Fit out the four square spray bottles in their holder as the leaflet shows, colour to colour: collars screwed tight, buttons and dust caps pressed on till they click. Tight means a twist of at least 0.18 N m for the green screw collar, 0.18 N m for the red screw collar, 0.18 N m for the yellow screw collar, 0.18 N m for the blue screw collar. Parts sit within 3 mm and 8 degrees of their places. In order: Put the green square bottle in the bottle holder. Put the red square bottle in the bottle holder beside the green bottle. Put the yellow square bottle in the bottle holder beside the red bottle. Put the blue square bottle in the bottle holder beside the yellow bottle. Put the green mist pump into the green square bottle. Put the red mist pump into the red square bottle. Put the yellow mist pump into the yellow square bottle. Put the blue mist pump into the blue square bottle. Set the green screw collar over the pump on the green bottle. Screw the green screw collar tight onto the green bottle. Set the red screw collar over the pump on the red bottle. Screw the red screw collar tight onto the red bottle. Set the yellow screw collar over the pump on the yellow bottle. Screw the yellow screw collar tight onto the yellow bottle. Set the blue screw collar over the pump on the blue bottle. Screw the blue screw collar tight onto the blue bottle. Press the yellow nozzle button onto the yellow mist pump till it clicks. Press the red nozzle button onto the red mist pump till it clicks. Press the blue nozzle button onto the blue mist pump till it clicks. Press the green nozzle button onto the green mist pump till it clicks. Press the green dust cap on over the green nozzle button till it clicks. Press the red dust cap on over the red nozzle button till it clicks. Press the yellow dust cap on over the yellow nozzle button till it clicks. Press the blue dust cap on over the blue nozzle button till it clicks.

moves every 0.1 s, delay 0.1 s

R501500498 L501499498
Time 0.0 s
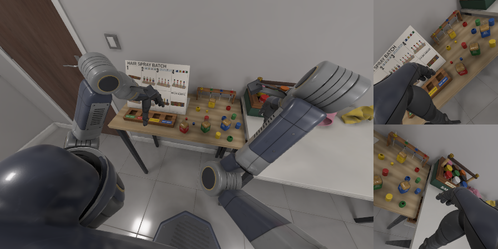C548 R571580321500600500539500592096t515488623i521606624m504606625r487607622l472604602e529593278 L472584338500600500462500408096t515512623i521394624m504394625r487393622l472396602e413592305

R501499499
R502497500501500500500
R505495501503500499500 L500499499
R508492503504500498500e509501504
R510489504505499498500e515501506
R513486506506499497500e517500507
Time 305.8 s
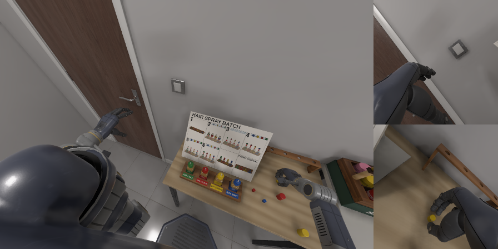C548 R631678305500600500535500594023t515529624i523568625m506567625r490540566l479539559e599621206 L432609347526571566474571434096t515512623i521394624m504394625r487393622l472396602e457634257

Rr500500501l500500501
hold
Rt500503500i500496500m500496500
R499499498t500506500i500494500m500494500
Ri500494500m500494500
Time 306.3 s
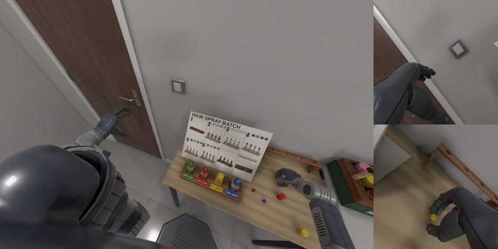C548 R631679305501600500535500594023t515528624i523566626m506567626r490540566l479539560e599621206 L432609347526571566474571434096t515512623i521394624m504394625r487393622l472396602e457634257

Rt500504500i500494500m500494500
Rt500504500i500494500m500494500
Rt500504500
Rt500503499i500498499m500499499
R499500499t501509497i499496498m500497498r500500498l500501498
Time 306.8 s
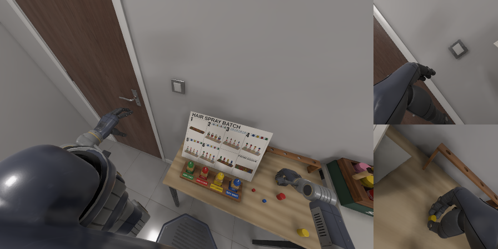C548 R631678304501600500535500594009t515534625i524558626m506558626r490540566l479539560e598621206 L432609347526571566474571434096t515512623i521394624m504394625r487393622l472396602e457634257

Rt501513495i499495497m500495496r500500497l501500497
R499498499i499494498m500494497r500500497l501501497
R498489499t501512496r500500497l501501497
R494479500500499500500r500500497
R483471500500498500500i498493497r500500497l500500498e502498495
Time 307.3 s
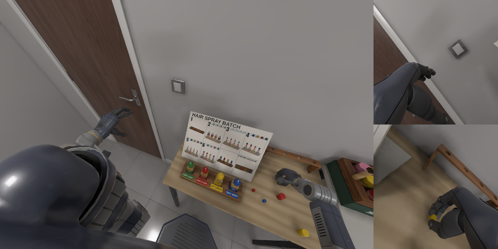C548 R630677304500600500535500594007t516536624i524558625m506558625r490540563l479540556e598621205 L432609347526571566474571434096t515512623i521394624m504394625r487393622l472396602e457634257

R471468499500498500500r500500497l500500498e498501494
R462468498501497500500e492504494
R455471498501495500500r500501497l500501498
R450475499501495500500
R448479499500495500500
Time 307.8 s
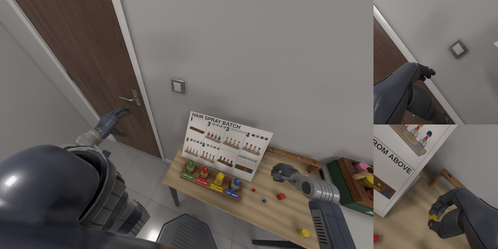C548 R614660304501600501529498596007t516536624i523557625m506558625r490540558l479541553e595623202 L432609347526571566474571434096t515512623i521394624m504394625r487393622l472396602e457634258

R448480499500495500500r499501499l500501499
R448481498501495500500e490506504
R448482498501495500500e491505507
R448483499500495500500i499494498r500501499
R448483500500495500500
